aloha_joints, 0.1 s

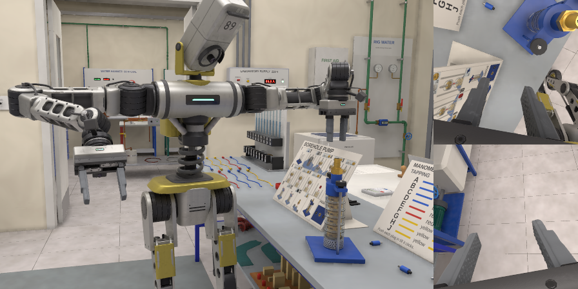R joints 76 90 -87 128 47 -48 -125, 454 -360 257, 72 1 -69, 1 -100 0, 65. L joints 95 91 -76 123 100 -106 -147, 306 385 335, 0 0 -100, 0 -100 0, 41. Torso joints 480. Base. Camera 1283 -461 476, -91 40 -13, 40 92 1
[1.659, 1.585, -1.325, 2.143, 1.752, -1.850, -2.563, 0.37, 1.319, 1.577, -1.520, 2.229, 0.815, -0.830, -2.189, 0.59, 0.480, 0.000, 0.000, 0.000]

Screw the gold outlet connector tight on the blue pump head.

done
